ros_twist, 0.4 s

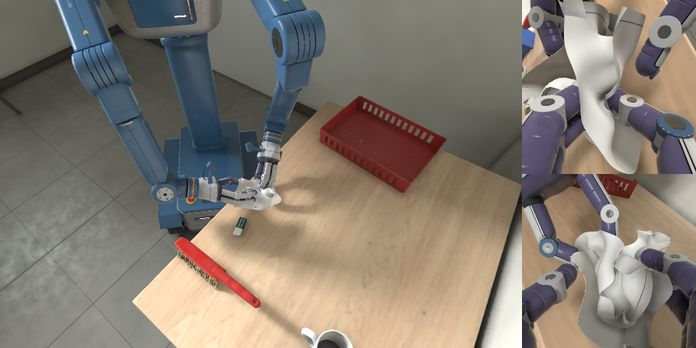R 497 165 70, -3 96 -29, 89 15 42, 56, tips 0 -37 146, 12 36 147, -12 36 147. L 487 204 47, 78 -34 -53, -63 -38 -68, 0, tips 0 6 146, 12 -5 148, -12 -4 146. Camera 997 153 799, -60 6 -80, 13 99 -2

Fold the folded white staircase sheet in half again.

right_twist: {linear: {x: 0.031, y: -0.055, z: 0.037}, angular: {x: -0.07, y: 0.03, z: 0.08}}
right_gripper: {position: 0.056}
right_thumb: {thumb_x: 0.000, thumb_y: 0.000, thumb_z: 0.000}
right_index: {index_x: 0.000, index_y: 0.000, index_z: 0.000}
right_middle: {middle_x: 0.000, middle_y: 0.000, middle_z: 0.000}
left_twist: {linear: {x: 0.000, y: 0.000, z: 0.000}, angular: {x: 0.00, y: 0.00, z: 0.00}}
left_gripper: {position: 0.000}
left_thumb: {thumb_x: 0.000, thumb_y: 0.000, thumb_z: 0.000}
left_index: {index_x: 0.000, index_y: 0.000, index_z: 0.000}
left_middle: {middle_x: 0.000, middle_y: 0.000, middle_z: 0.000}
